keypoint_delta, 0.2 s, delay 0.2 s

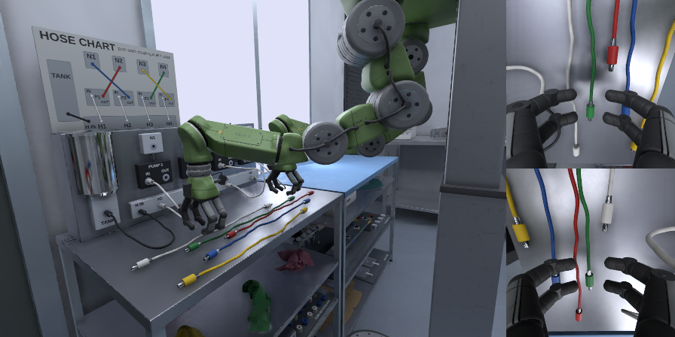R 108 275 937, 2 100 2, -77 1 64, 36, tips 18 -26 131, 18 26 131, -18 26 131, -18 -26 131. L -145 275 630, -1 100 -1, 77 0 -64, 36, tips 18 26 131, 18 -26 131, -18 -26 130, -18 26 131. Base. Camera 1163, -1 18 98, 100 5 0

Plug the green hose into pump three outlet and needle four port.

R501502499502501498495500504t500500500i500500500m500500500r500500500 L501502500495500501502500495t500500500i500500500m500500500r500500500 B500500500
